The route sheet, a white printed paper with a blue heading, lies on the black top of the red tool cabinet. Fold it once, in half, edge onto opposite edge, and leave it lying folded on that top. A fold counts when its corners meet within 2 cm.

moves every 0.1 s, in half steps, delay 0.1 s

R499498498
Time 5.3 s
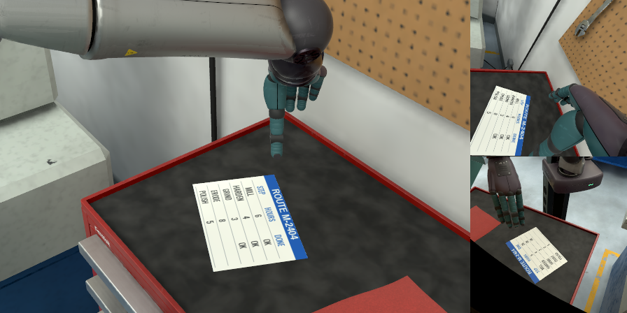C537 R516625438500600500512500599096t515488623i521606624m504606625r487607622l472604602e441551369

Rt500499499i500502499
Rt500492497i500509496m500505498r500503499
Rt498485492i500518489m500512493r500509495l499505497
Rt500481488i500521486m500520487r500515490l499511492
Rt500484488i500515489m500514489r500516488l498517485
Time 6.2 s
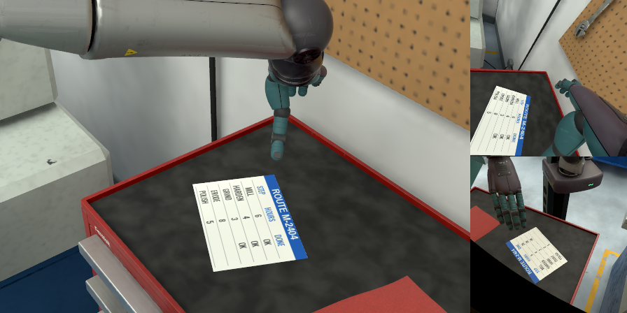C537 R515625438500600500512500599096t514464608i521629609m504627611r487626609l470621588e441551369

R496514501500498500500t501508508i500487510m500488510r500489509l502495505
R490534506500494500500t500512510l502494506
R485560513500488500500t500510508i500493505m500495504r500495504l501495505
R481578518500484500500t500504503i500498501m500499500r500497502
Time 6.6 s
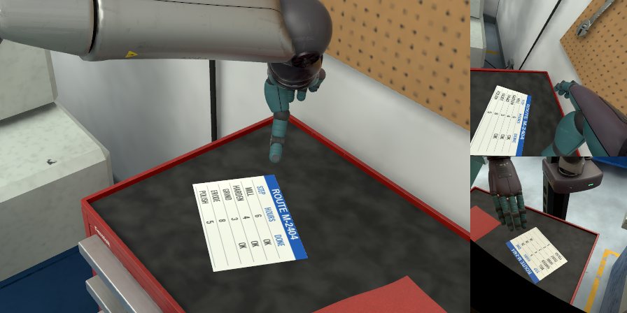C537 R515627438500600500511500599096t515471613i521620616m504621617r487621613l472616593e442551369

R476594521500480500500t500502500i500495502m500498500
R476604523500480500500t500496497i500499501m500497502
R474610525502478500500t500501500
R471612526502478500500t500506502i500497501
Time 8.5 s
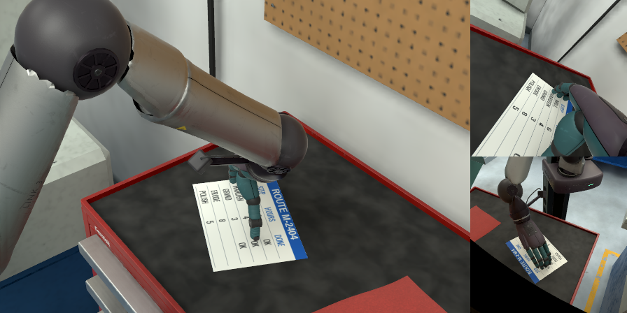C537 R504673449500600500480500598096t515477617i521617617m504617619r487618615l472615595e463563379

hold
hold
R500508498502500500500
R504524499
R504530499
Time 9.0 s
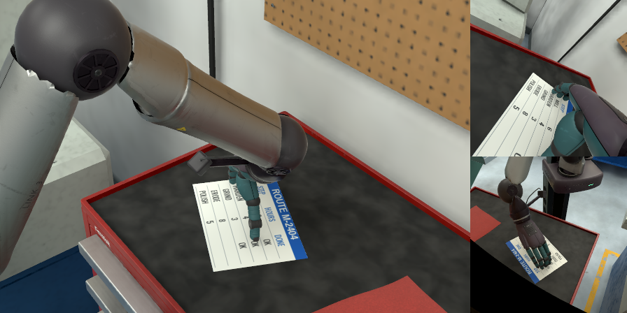C537 R504673449500600500480500598096t515477617i521617617m504617619r487618615l472615595e463564379

R502526499502500500500
R500516498
R499514496
R499512498
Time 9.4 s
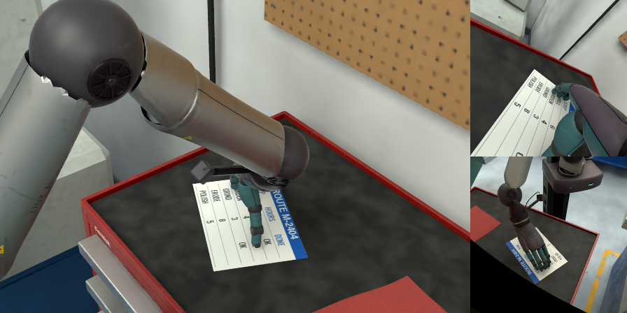C537 R505676449500600501480499598096t515477617i521617617m504617618r487618615l472615595e466565379

R499510496
R499508496
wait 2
R499508498500500500500t500502502i500497502m500497503r500498502l500498502
R497506497500500492500t500505502i500497501m500499500r500495504l500495504
R497506497501500488500t500512505i500494503m500497501r500495503
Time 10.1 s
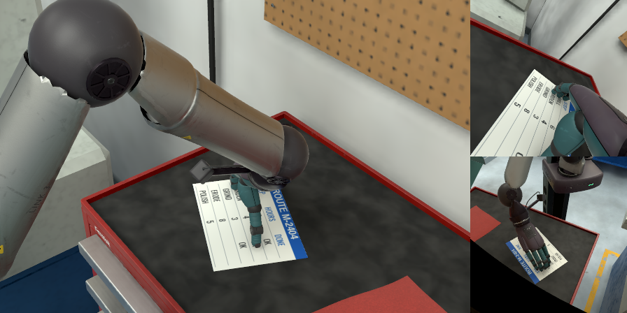C537 R505676450500600501480499598096t515477617i521615618m504617619r487617616l472613596e466565380

R497504497501500488500t500520506i500491503m500495501r500496502l500496503
Rm500494502
R499506498500500500500t500517505
Rt501513504i500495502r500499501
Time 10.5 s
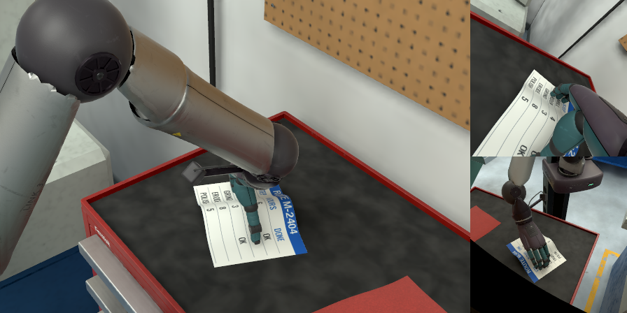C537 R505676449507600501480500598096t514486620i521609621m504612620r488612619l472609599e464564379

R498506500t501512503
R498506500501500502500t501513502i500495502m500498501r500498501l500499501
R498508500501500502500t501513502i500494502m500497501r500497501l500498501
R500508500501500504500t502511502m500497501r500497501l500497502
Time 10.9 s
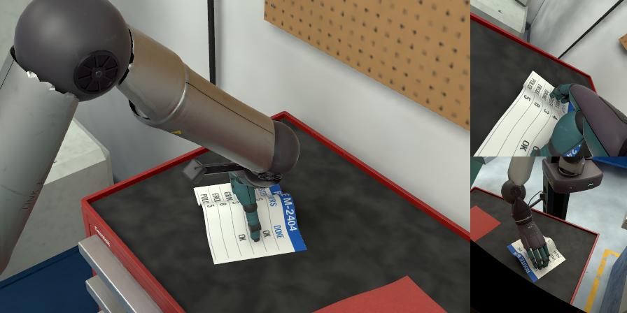C537 R505675449506600500480501598096t513492622i521607622m504610621r488610620l472608600e464564379

R498508500t502510502i500495502m500498501r500498501
R499506498
R499508498501500502500m500499501r500499501
R499508498t502510502i500494502m500496502r500498501l500498501
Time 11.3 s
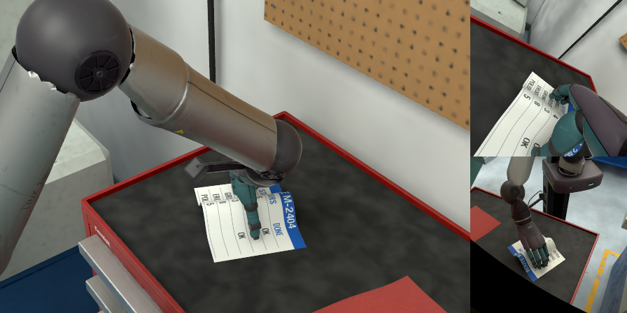C537 R505675449504600500480501598096t514495623i521604623m504608622r488608621l472605602e464564379

Rt502513504i500492504m500495503r500495501l500496502
Rm500495503r500495500
R499510498500500502500t501512503
Rt501512502i500492502m500495501r500497500l500498501
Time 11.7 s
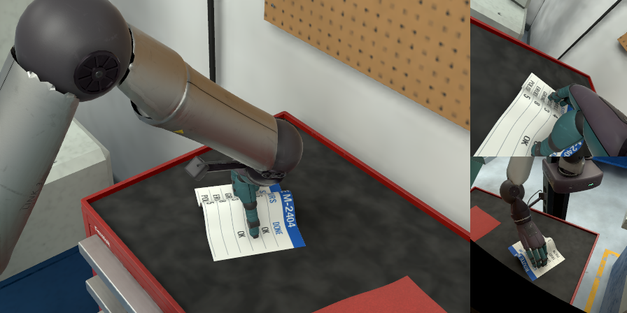C537 R505674449504600500480500598088t514499626i521601626m504604625r488603622l472602603e464564379

R498510500t501516502i500490502m500492501r500494500l500496503
hold
Ri500492501
R499510498t502510500i500494500m500497500r500498500l500498501
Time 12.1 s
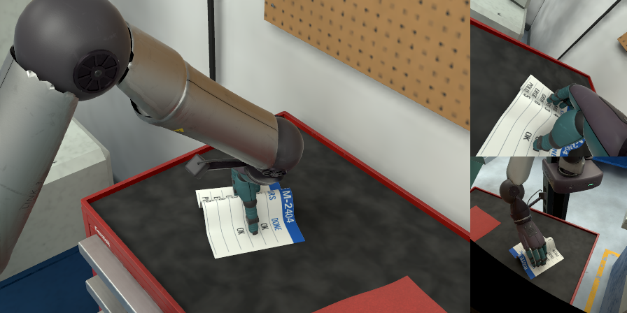C537 R505674449504600500480501598074t513507627i521594627m504598626r488597622l472598606e464564379

Ri500494500
Rt502508499m500498499
Rt502508499i500495500m500497500r500498500l500498501
Rt502508499i500494500r500497500
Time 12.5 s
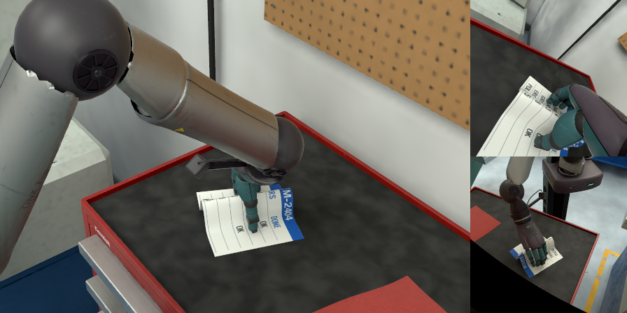C537 R505674449504600500480501598066t514511627i521591627m504594625r488595622l472596606e463564379

Rt502509499i500493500m500496500r500496500l501496501
Rt502509498i500492499m500496499r500495500l501496502
Rt502509498i500491499m500495499r500495500l500496502
Rt501512497i500486498m500490499r500489500l500490501
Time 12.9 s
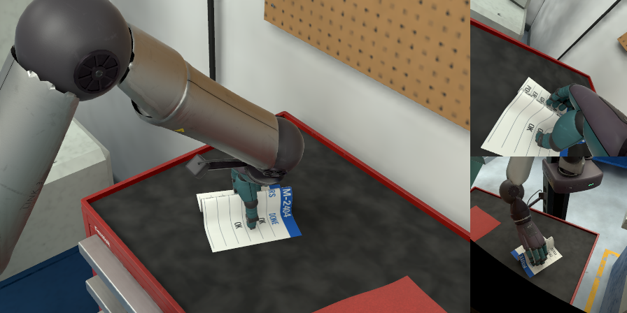C537 R505674450503600500480501598055t515519625i520588626m504590625r488590622l473592608e464564379

Rt501506499i500488499m500491500r500489500l500488501
Rt500501499m500492500r500489500l500490500
Rt500497500i501492500m500495500r500492500l500493500
Rt500496500r500494500l500495500
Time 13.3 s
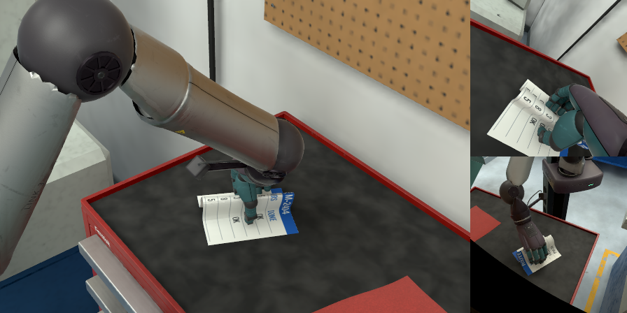C537 R505674450503600501480500598040t516525623i520581625m504580625r488577622l472579610e464564379

R498508493t500496501i500494500
Rt500496501i500495500l500498500
Ri500496500r500499500
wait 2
R499498496500498500500t500499500i500495500m500499500
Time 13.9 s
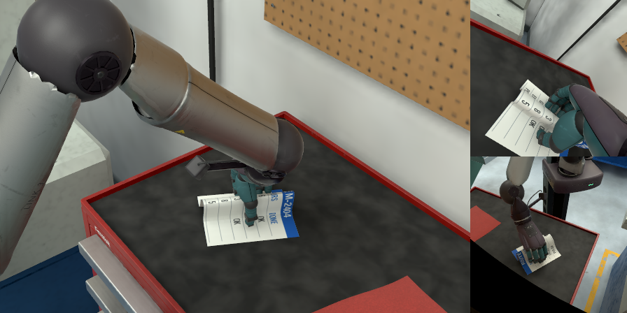C537 R505674450503600501480500598042t515521624i521579625m504578625r488572622l472574610e464564379

R499498494t500504500i500493500m500498500
R499496494500498502500t500508499i500492499m500496500r499499500
R499494496t500509499i500494499r499498500l500498500
R499492498500500502500t500508499i500495500m500496500r500497500l500497500
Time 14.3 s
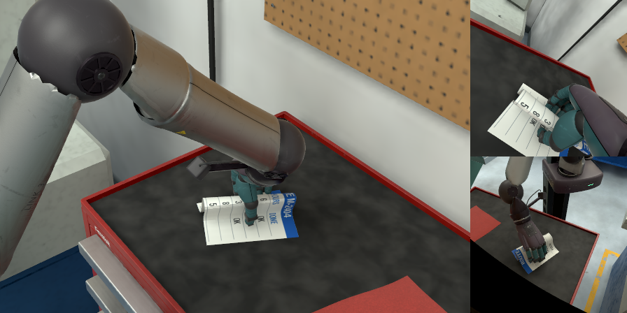C537 R505674449502600501479500598032t515526623i521572625m504575625r487571622l472574610e464564379

R498492500500500502500t500506499i500495500m500496500r500496500l500496500
R500490500500500502500i500496500m500496500r500496500l500496500
R500488498499500504500t500504499i500496499m500496499r500496500l500496500
R500486498i500496500m500497500r500497500l500497500
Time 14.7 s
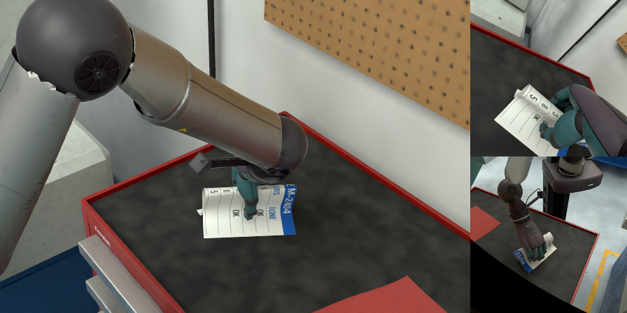C537 R505673449501600500479500598020t515533622i521566624m504570625r487567622l472569610e464564379

R499482498t500503500i500497500m500497500r500497500l500497500
R496478499t500503500i500498500
R496472499t500503500i500497500m500497500r500497500l500497500
R499464498t500503500
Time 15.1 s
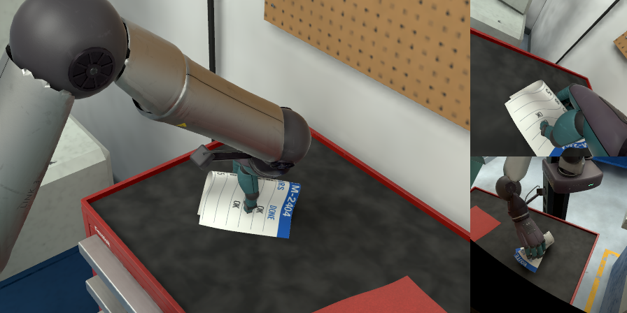C537 R505670449500600500479500598013t516536622i520563624m504566624r487563622l472565610e463563379

R500458498t500503500i500497500m500497500r500497500l500497500
R499452498t500503499i500497499m500497500r500497500l500497500
R499454498t500503499i500497499m500497500r500497500l500497500
R499458498t500503499i500497499
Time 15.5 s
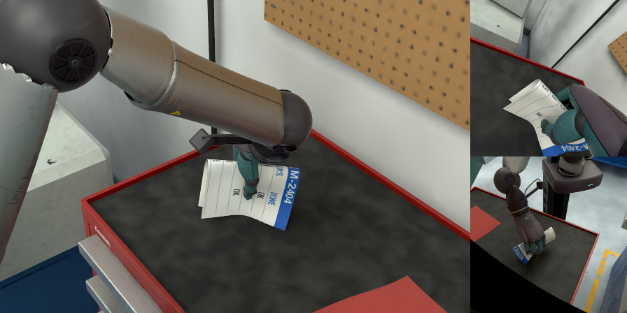C537 R505664449500600500479500598007t516539622i520559624m504563624r487560622l472562610e459561378

R499468498i500498500m500498500
R499480498r500499500l501499500
Ri500499500
Rt500502500i500498500m500499500r500498500l500498500
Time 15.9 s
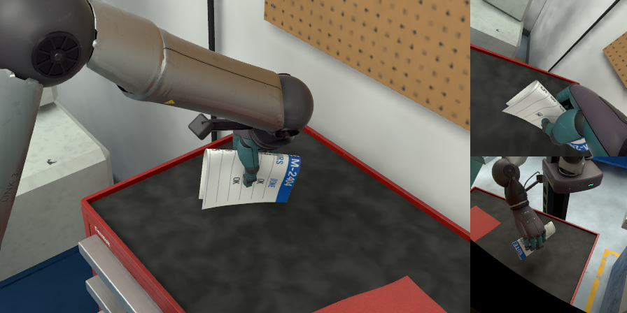C537 R505658449500600500479500598002t516542621i520557624m505560624r487558622l472560610e456559376

hold
Rm500499500
Rt500501500r500498500l500499500
R499500498502500500500t500498501i501500500l500499500
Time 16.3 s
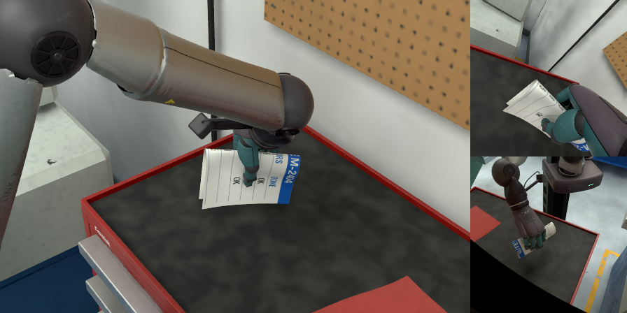C537 R505658449500600500479500598001t516542622i521557624m505559624r487556622l472558610e456559376

R499502496516500502500t500496501
R499508494531500501500t500496501i500501500l500499500
R500514492543502502500t500497501
R498518493547502501500t500498501i500501501m499501501
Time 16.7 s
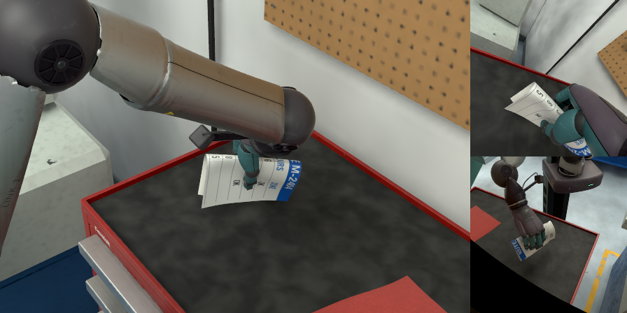C537 R505658449499599511479489597005t516538623i521557624m505559624r487555622l472557610e458559374

R498524491547502501500t500498501
R498528489547502501500
R501530486547502503500m500499500r500499500l500499500
R502530484546502505500
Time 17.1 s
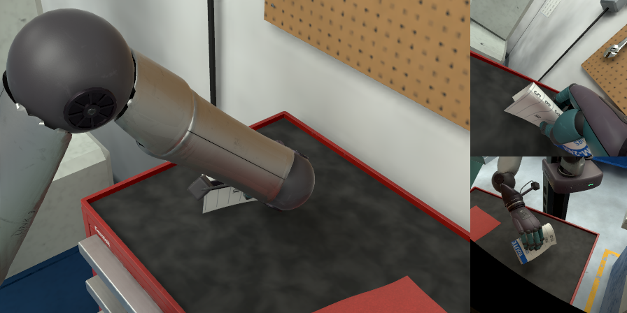C537 R505663449499593538481463591008t515536624i521558625m504560625r487555622l472557610e466562365

R503526480534502504500
R502524476520502503500
R502522474
R502520474504500501500
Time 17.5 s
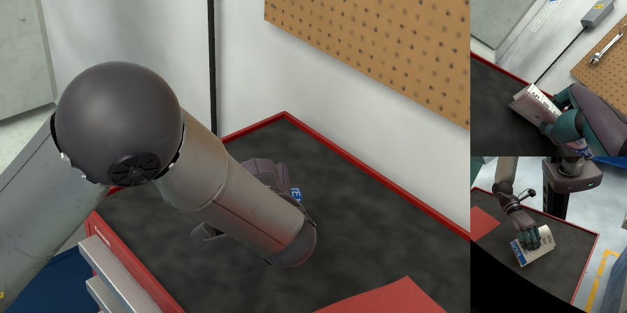C537 R506667446497584554483446582008t515536624i521558625m504559625r487554622l472556610e476570357

R503514480
hold
hold
hold
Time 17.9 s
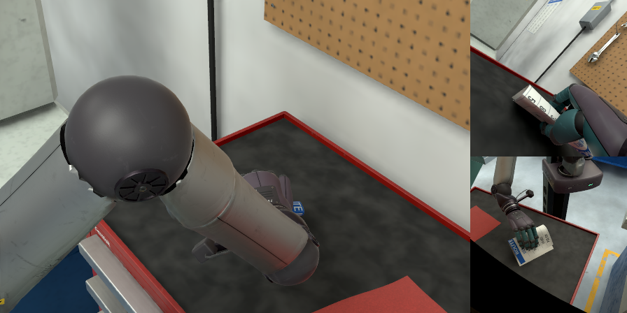C537 R506669443497583555483445582008t515536624i521558625m504559625r487554622l472556610e478572355

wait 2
R497502495490500498500
R498508491481500495500
R498510489468500495500
R499510487465498494500
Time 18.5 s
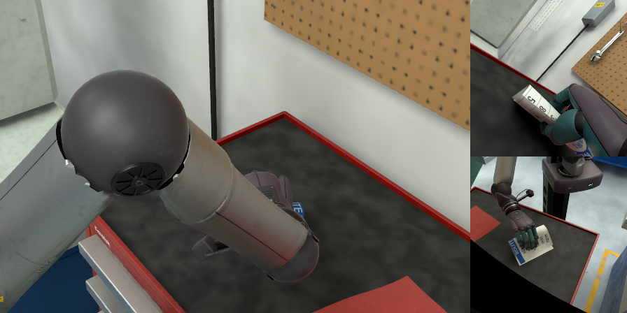C537 R506670443498586551483449584008t515536624i521558625m504559625r487554622l472556610e477570357

R500510490458498494500
R502510492456498496500
R500506498454500495500
R500506500454500495500
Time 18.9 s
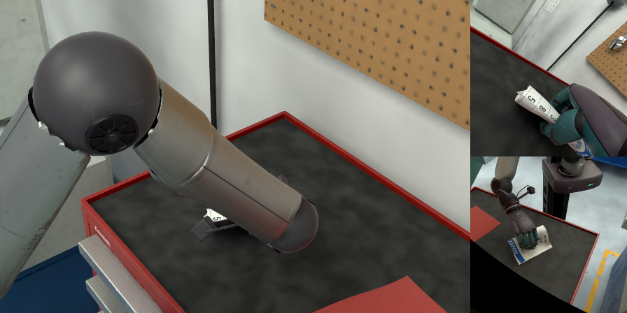C537 R506672440500594533481467592008t515536624i521558625m504559625r487554622l472556610e470565364

R500504502456500496500
R500504502458500494500
R500504502466500496500
R498506501474500496500
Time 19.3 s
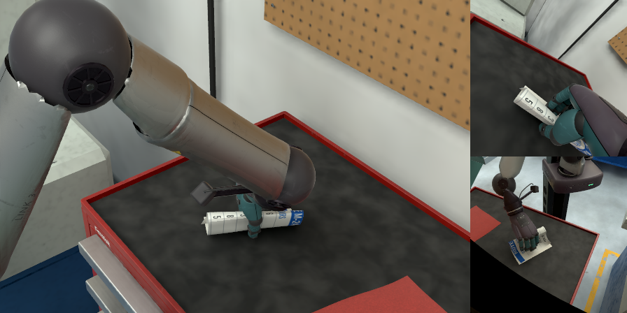C537 R507674440502600504480496598011t515533625i521559625m504559625r487554622l472556610e464562374

R499506498482500498500t500502499i499500500m500501500r500502500l500502500
R499504494488500499500t500499499i500504500m500504500r500507500l500506500
R500502492t500497499i500505500m500505500r500508500l500508500
R500502490496500499500t500496500i500506500m500505500r500509500l500509500
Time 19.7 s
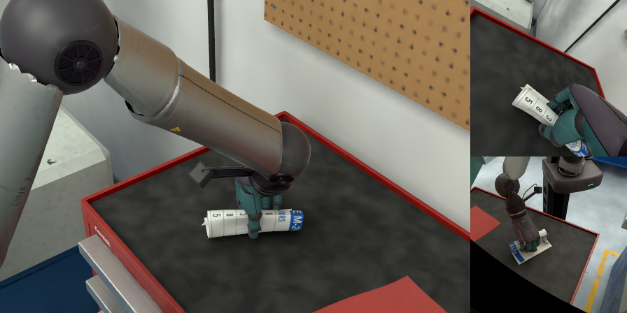C537 R507674439504600492480509598013t515532624i521560625m504561625r487556622l472558610e461562379

R500502490t500495500i500508500m500505500r500508500l501507500
R500502490t500494500i500509500m500507500r500508500l501508500
R500502490498500500500i500509500m500507500
R500502492t500495500i500511500m501508500r500506500l500506500
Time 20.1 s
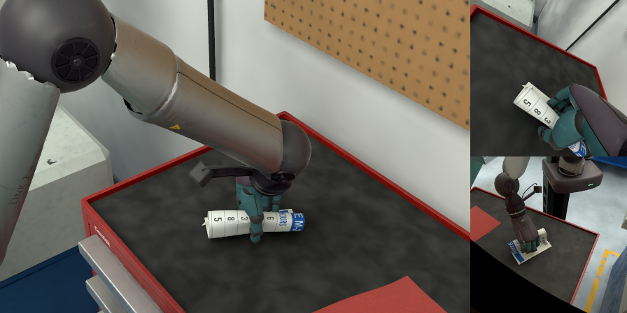C537 R507674438504599490480511597026t515526624i521567625m504567625r487567622l473569610e460561379

R498502491498498500500t500496500i500510500m501507501l500504500
R498502491498498500500t500495501i500511501m501508501r500505500l500506500
R498502491t500496500i500509501m500506501
R498502491496500501500t500495500i500510500m500507500r500505500l500505499
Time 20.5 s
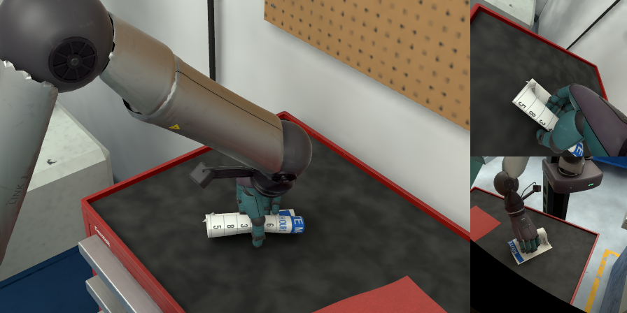C537 R508674436505599489480512597040t515521624i521576624m505576625r487574622l473576610e460561379

R500502492i500508500m500506500
R499502494494500501500t500495500i500509500m500507500r500505500l500505500
R499500494492500498500t500496500r500504500
R499500494490500498500t500494500i500509500m499506500r500505500l500505500
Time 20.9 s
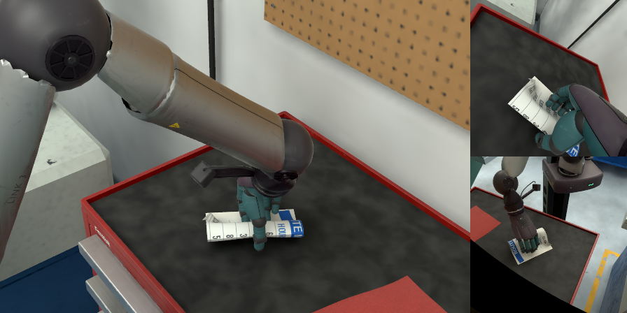C537 R508673435505599487480513597051t515516624i521582625m505583625r487578622l473580609e459561379

R498500493488500497500t500496500
R498500493488500497500t500495500i500508500m499505500r500505500l500503500
R498500493488500499500m500501500
R499500494488500499500m500498500
